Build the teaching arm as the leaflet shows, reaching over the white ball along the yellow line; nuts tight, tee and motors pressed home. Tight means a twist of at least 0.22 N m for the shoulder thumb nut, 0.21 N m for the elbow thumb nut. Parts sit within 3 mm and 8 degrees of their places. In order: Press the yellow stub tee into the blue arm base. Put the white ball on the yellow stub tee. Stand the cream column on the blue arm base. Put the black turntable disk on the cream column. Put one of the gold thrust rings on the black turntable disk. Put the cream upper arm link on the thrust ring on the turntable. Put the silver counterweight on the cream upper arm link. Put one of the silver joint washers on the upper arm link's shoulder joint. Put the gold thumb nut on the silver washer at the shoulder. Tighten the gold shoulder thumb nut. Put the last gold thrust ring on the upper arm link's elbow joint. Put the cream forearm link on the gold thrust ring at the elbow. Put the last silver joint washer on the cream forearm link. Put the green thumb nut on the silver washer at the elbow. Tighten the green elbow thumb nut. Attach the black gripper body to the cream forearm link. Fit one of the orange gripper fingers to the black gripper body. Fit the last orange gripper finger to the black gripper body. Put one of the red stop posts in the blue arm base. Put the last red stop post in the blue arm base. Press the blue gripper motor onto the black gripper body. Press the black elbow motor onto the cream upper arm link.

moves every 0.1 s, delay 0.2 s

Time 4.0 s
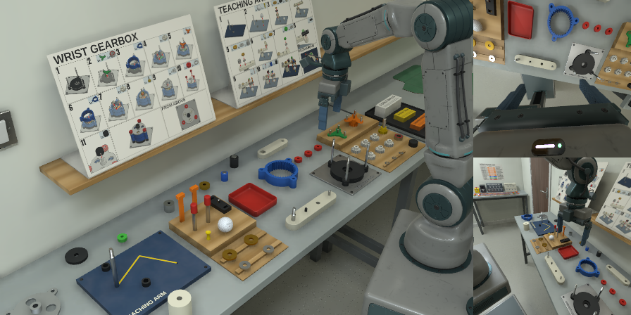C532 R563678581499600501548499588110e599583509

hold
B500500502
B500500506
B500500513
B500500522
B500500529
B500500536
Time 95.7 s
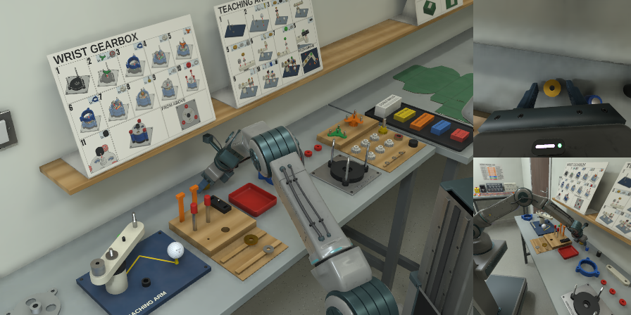C532 R470745597450581530551500586055e518655504

R503496497500500500490
R508490491500500500490
R516486485
R523489482
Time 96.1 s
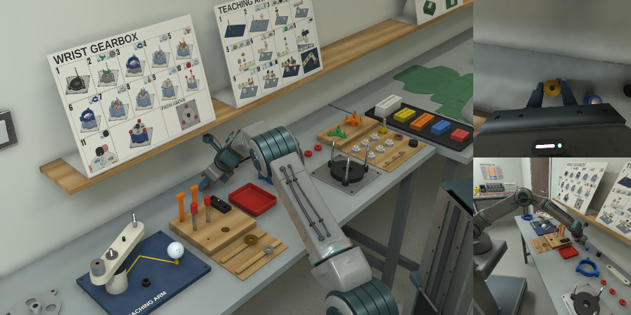C532 R471745597450581530551500586033e518655504

R530492483
R533492485500499500500
R525482480500495500500
R507468469500488500500
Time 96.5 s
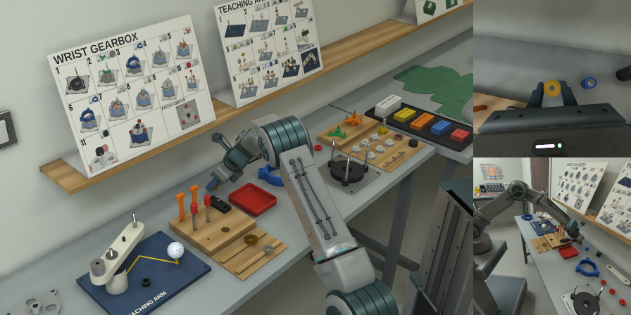C532 R481740589450581530551500586033e525643499

R488456459500481500500
R476453454499477500500
R470454453499476499500
R468456451499475499500
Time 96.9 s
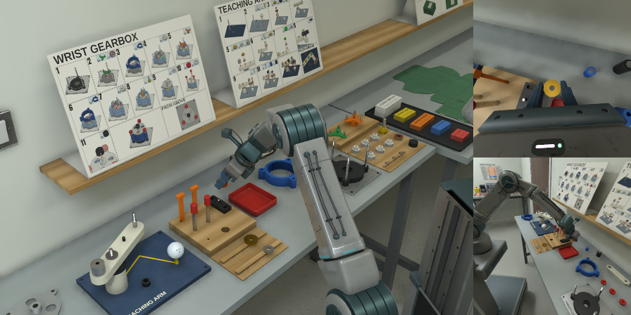C532 R482727577445581521535499594033e530631490

R465459448500475500500
R463465446500474500500
R460473444500474500500
R459480444499474500500
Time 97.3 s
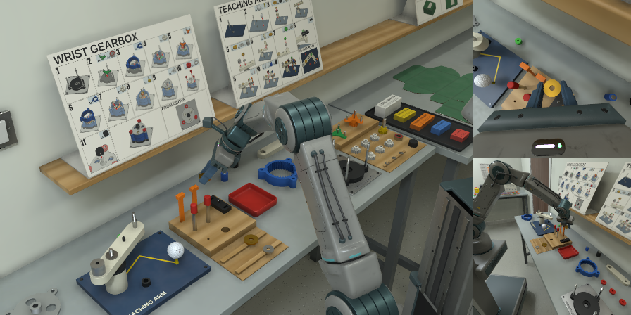C532 R469710557441581502502499600033e529624480

R458487444499475500500
R458492443499475500500
R459496441500475500500
R460497441500476500500
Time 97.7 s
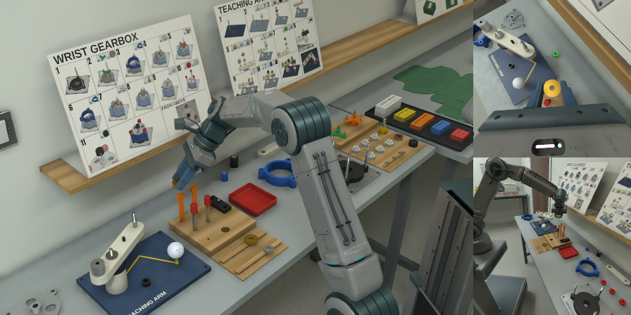C532 R455703537444581483471500596033e526622475

R461498440500476500500
R462498440500476500500
R464500442500476501500
R466503445499477500500
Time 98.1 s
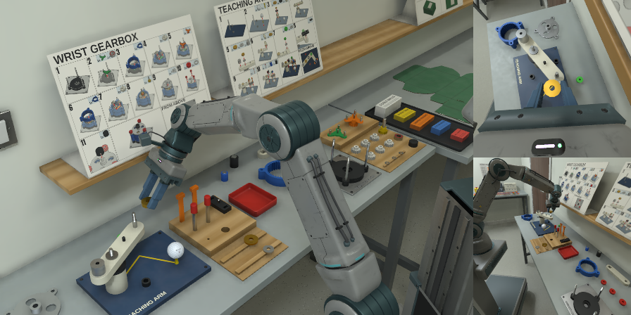C532 R438702514453581466440500580033e520623472

R472509455499481500500
R481515468500486500500
R491514483500492501500
R497508494
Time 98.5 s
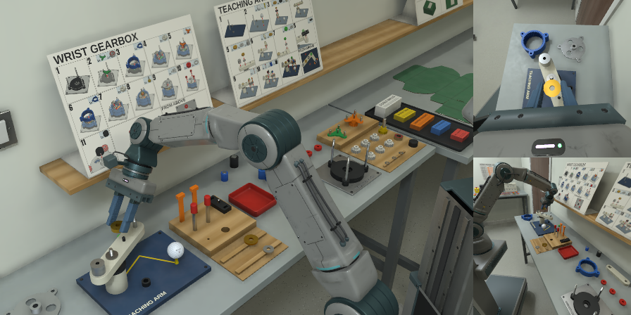C532 R423704490468581452417500556033e509628470

hold
R500500500500500500500
hold
hold
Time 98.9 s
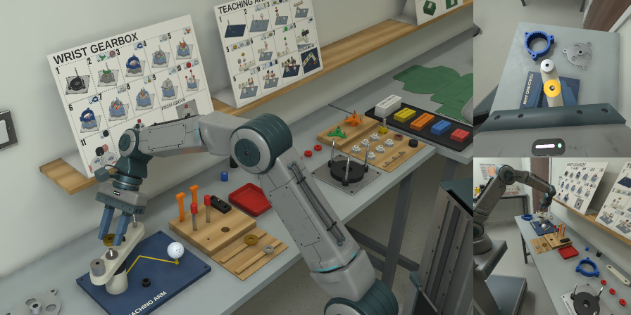C532 R422707487469581450414499552033e508629470

R500504500
R500509499
R500513499
R500512500
R500507500
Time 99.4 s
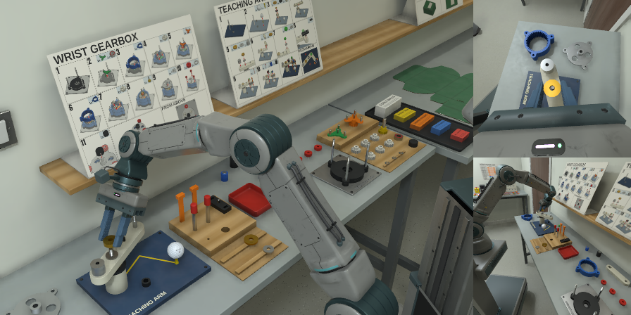C532 R422710487470581450414500551033e507630471

hold
hold
R500502500
R500498500
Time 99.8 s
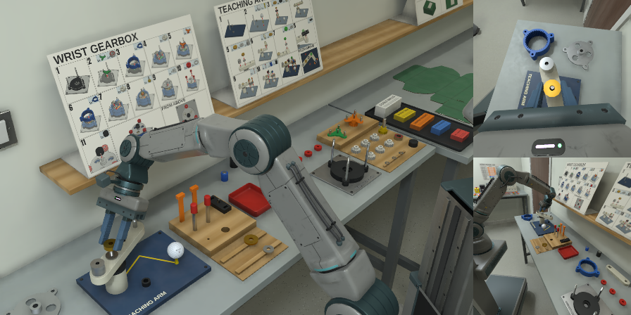C532 R422711487469581450414499552033e507630471

hold
R499498500500500499500
R499503500
R499507500e495502498
R500506500
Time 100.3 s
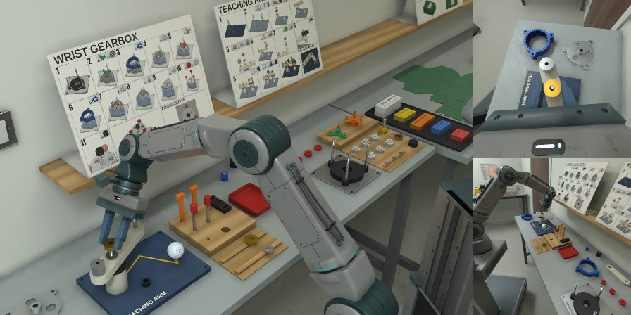C532 R422710487470581450414500552033e507630471

hold
hold
hold
R500506499
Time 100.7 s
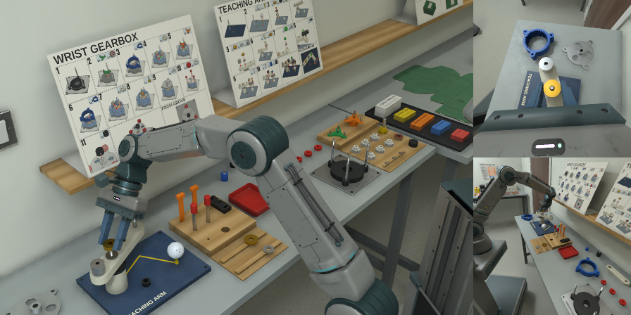C532 R421711487470581450414500552033e506630470

R500505499
R499504499
R499503498
hold
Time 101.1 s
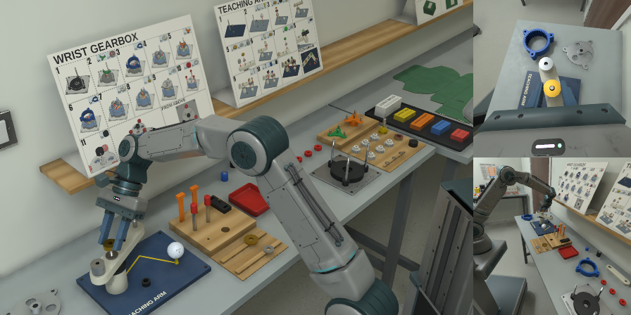C532 R421711487469581450414500552033e506630470

hold
R499503499
hold
R500504499
hold
R500503498
R500503498500500500500
hold
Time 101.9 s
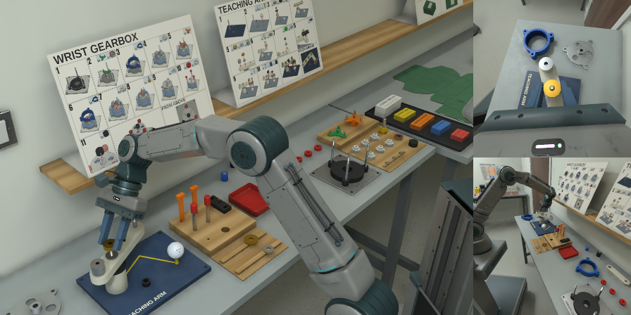C532 R421711487470581450414500552033e506630470

R499503498
hold
R498503498
R498503499
R498503500
R499503499
